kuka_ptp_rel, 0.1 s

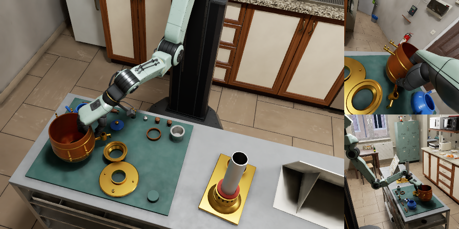R joints 9 20 94 -28 -77 37, 697 -178 111, 10 -11 -99, 66 -74 15, 0, tips 20 44 149, 30 61 150, 6 61 148, -16 66 146. Torso joints 691. Base. Camera 1274 298 1093, -61 -18 -77, -33 94 4

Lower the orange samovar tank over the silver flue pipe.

PTP_REL {A1 0.01, A2 0.14, A3 0.07, A4 0.03, A5 -0.18, A6 -0.11}
SET_index({index_x 0.5, index_y -0.6, index_z -1.2})
